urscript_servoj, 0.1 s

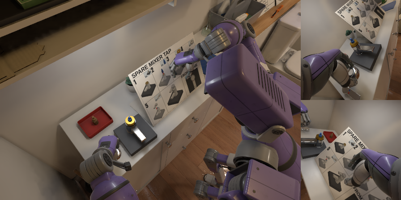R joints 147 58 -71 129 88 -95 63, 447 -157 215, 0 0 -100, 99 14 0, 38, tips 15 20 125, 24 73 125, 6 73 126, -10 41 66. L joints 132 65 -81 95 110 -70 -28, 552 249 113, 0 0 -100, -53 85 0, 41, tips 15 -19 124, 24 -74 125, 6 -75 125, -10 -43 55. Torso joints 256. Camera 308 401 825, 27 -51 -82, -89 -45 -2
servoj([2.5574, 1.0107, -1.2329, 2.2513, 1.5338, -1.6556, 1.1022]) # right
rq_move(153) # right
set_thumb([0.015, 0.020, 0.125]) # right
set_index([0.024, 0.073, 0.125]) # right
set_middle([0.006, 0.073, 0.126]) # right
set_ring([-0.010, 0.041, 0.066]) # right
servoj([2.2979, 1.1349, -1.4197, 1.6580, 1.9272, -1.2196, -0.4942]) # left
rq_move(147) # left
set_thumb([0.015, -0.019, 0.124]) # left
set_index([0.024, -0.074, 0.125]) # left
set_middle([0.006, -0.075, 0.125]) # left
set_ring([-0.010, -0.043, 0.055]) # left
set_torso([0.256])

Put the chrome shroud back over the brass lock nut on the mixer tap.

servoj([2.5581, 1.0109, -1.2321, 2.2503, 1.5343, -1.6556, 1.1011]) # right
rq_move(154) # right
set_thumb([0.015, 0.020, 0.124]) # right
servoj([2.3764, 1.0556, -1.3642, 1.5870, 1.9559, -1.3487, -0.4760]) # left
rq_move(187) # left
set_thumb([0.017, -0.039, 0.119]) # left
set_index([0.023, -0.065, 0.124]) # left
set_middle([0.006, -0.066, 0.122]) # left
set_ring([-0.010, -0.042, 0.056]) # left
